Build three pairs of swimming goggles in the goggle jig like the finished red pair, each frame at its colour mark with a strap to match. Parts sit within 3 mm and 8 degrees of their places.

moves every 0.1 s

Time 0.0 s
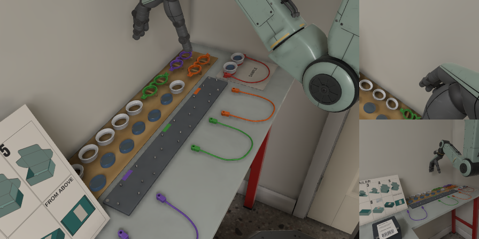C541 R488605448502600499412502548115t519487648i527625649m505626650r484626645e569589383

hold
B496500500
B485500500
B471500500
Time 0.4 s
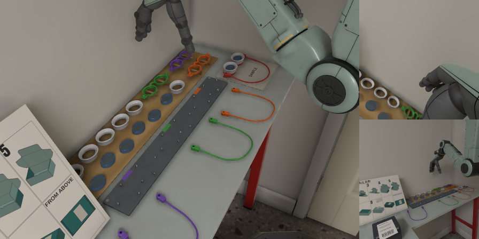C541 R490606447502600499412502548115t519487648i527625649m505626650r484626645e572589382

B460500501
B455500501
B455500500
B461500500
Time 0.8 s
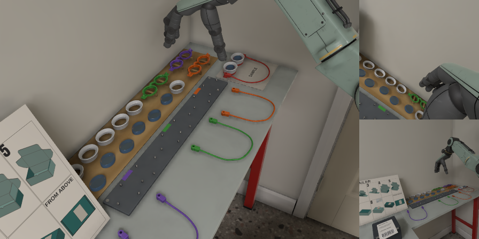C541 R510605436501600500412501548115t519487648i527625649m505626650r484626645e588589372

B473500500
B487500500
hold
hold
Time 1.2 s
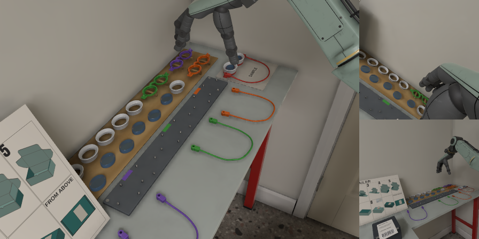C541 R514605434501600499412501548115t519487648i527625649m505626650r484626645e595589369

hold
hold
hold
hold
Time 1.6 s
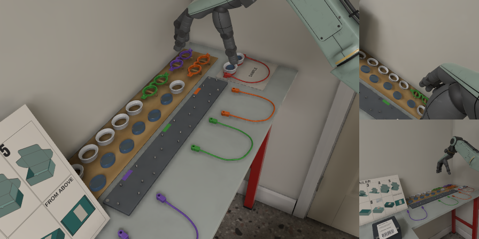C541 R514605434501600499412502548115t519487648i527625649m505626650r484626645e595589369

hold
hold
R500503500e500503500
R501509500e500510500
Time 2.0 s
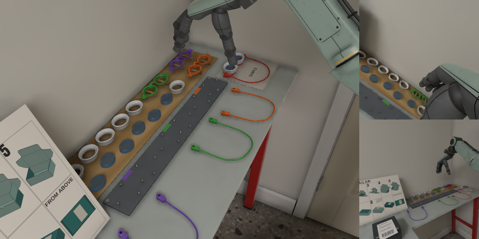C541 R514606434502600499412502548115t519487648i527625649m505626650r484626645e595590369

R500517500e500517500
R500524500e501520499
R500526500e502521498
R500524500e501521499
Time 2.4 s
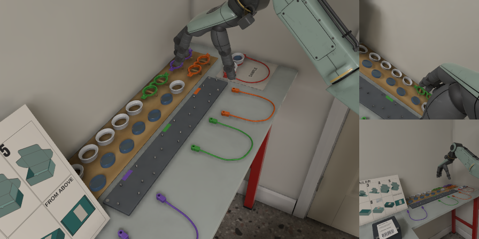C541 R514615434502600499412502548115t519487648i527625649m505626650r484626645e595598368

R500520500e500521500
R500519500e500520500
R500518500e500520500
R500520500e500520500
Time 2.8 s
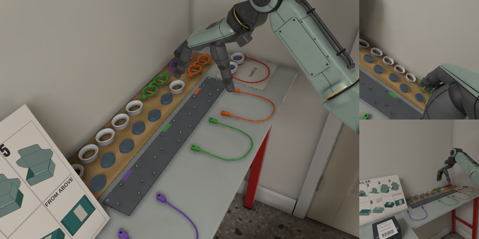C541 R514626434502600499412502548115t519487648i527625649m505626650r484626645e595607368

R500518500e499520501
R500512500e497519503
R500505500
hold
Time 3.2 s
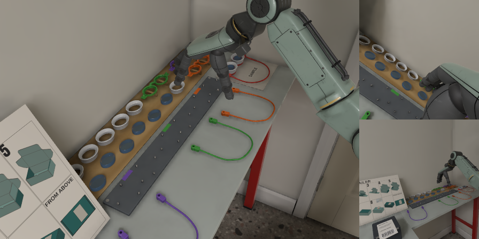C541 R514630434502600499412502548115t519487648i527625649m505626650r484626645e595614369

hold
hold
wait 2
Ri498500500m500490500r500497500
Ri496500500m500464493r500471500
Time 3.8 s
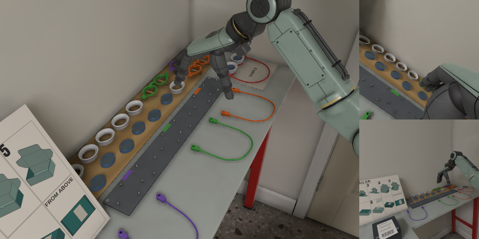C541 R514630434502600499412502548115t519487648i527625649m505626650r484626645e595614369

Ri494500499m501437469r501436480
Ri494500499m502441451r502431450
Rm504465449r503454442
Rm503489469r502484459
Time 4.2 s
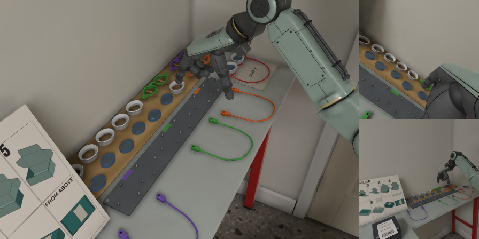C541 R514630434502600499412502548085t519487647i520625648m507558611r485554612e595614369

Rm500499489
Rm500500497r500499492
Rr500501495
Rr500501496
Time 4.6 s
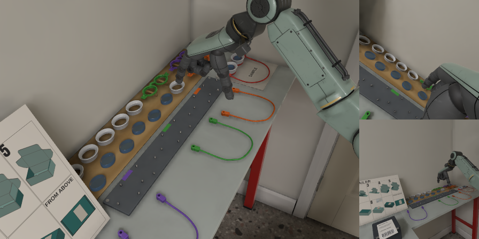C541 R514630434502600499412502548083t519487647i519625648m508553590r486548581e595614369

hold
hold
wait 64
R500501508499503501500t500502501i500499501
R501503518499506502500i500496502
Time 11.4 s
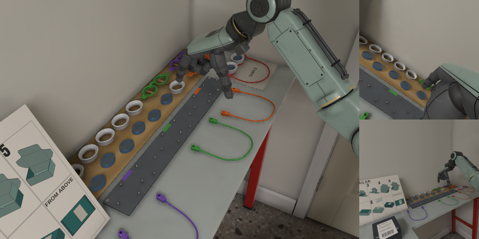C541 R514630436500600499414501551082t520488648i519625648m508553590r487548580e595614369

R503505529498509503500t500505501
R504506536498512504500t500505501i500489502m500499499r500500499
R504506539498514504500t500502500i500499500r500500499
R504506539498514504500t500504500i500500499r500500501
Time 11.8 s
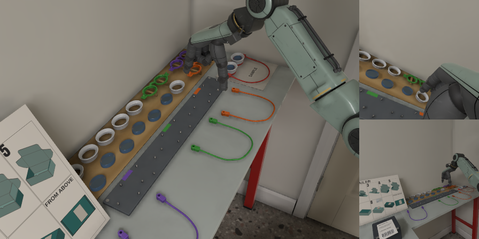C541 R515633452494600495425499566071t520493649i520613652m508552589r487548579e592614374

R504505538498514504500t500505500i500504498r500500501
R504505537498514504500t500505500i500501498
R504505538498513504500t500505500i500499498
R504506538498513504500t500505500i500496498
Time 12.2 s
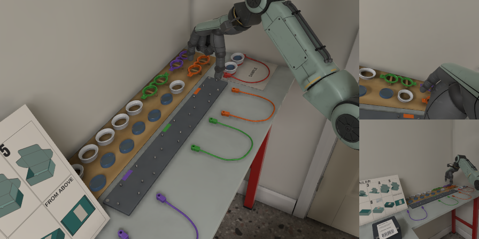C541 R517635469486599492439498580064t520499649i520612650m508552589r487548580e589612381

R504506538498514504500t500505500i500499499
R503506538498514504500t500505500i500497500
R503507538498514504500t500504500i500494500
R503507538498514504500t500504500i500494500
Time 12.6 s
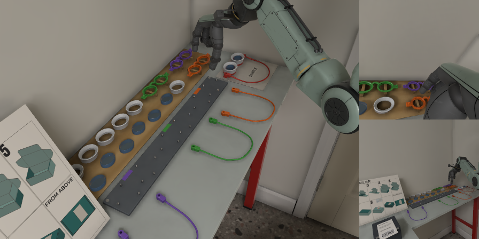C541 R518638484480597491455499589057t520504649i520608650m508552589r487548580e586610390

R504507539499514504500t500504500i500495500
R503507539499513504500t500506500i500494500
R503506538498513505500
R503506537498514504500t500505500i500495500
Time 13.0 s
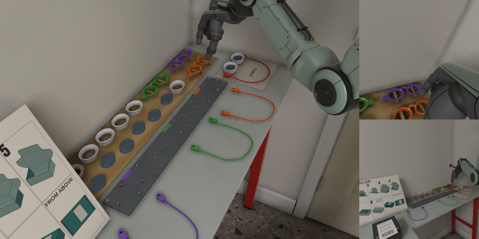C541 R519641503470595492477501597046t520511649i520600650m508552589r487548580e583607400

R503511535499512503500t500504500i500495500
R502515531500510503500t500504500i500495500
R502519523500506502500t500504500
R501521516t500504500
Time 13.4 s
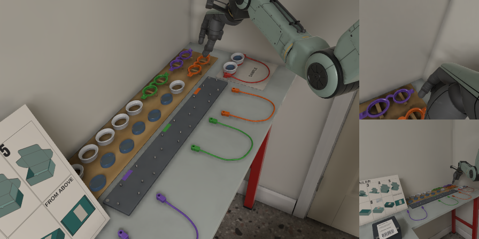C541 R520649515466594494488502599039t520515649i520595650m508552589r487548580e581603408

R500517510t500505500i500494500r500500499
R500510506t499500500i500499500
R500505502t500502500i500498500
Rt500499500i500503500
